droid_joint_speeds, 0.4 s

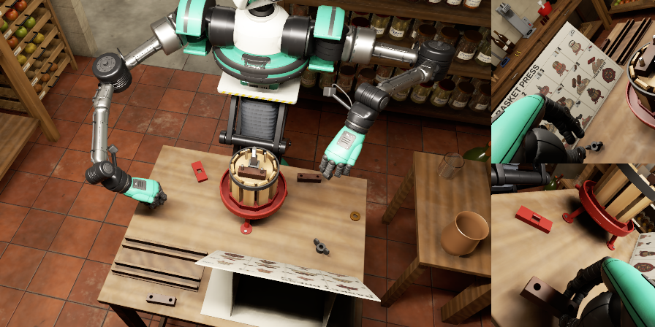R joints 75 48 -83 67 119 -80 -96, 502 -246 55, 0 0 -100, -31 95 0, 17, tips 15 29 124, 24 61 125, 6 61 125, -10 41 57, -22 41 51. L joints 101 87 -83 126 89 -66 16, 424 270 275, 0 0 -100, -91 42 0, 9, tips 15 -35 124, 24 -58 126, 7 -58 125, -10 -40 66, -21 -39 60. Torso joints 306. Base. Camera 1075 179 1146, -58 -12 -81, -21 98 0

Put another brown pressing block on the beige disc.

[0.30, 0.00, -0.03, 0.67, 0.04, -0.24, 0.25, 0.97, 0.000, 0.000, 0.000, 0.000, 0.000, 0.000, 0.000, 0.000, 0.000, 0.001, 0.003, -0.004, -0.001, 0.004, -0.003, 0.00, 0.00, 0.00, 0.00, 0.00, 0.00, 0.00, 0.91, 0.000, 0.000, 0.000, 0.000, 0.000, 0.000, 0.000, 0.000, 0.000, 0.000, 0.000, 0.000, 0.000, 0.000, 0.000, -0.001, 0.000, 0.000, 0.000]
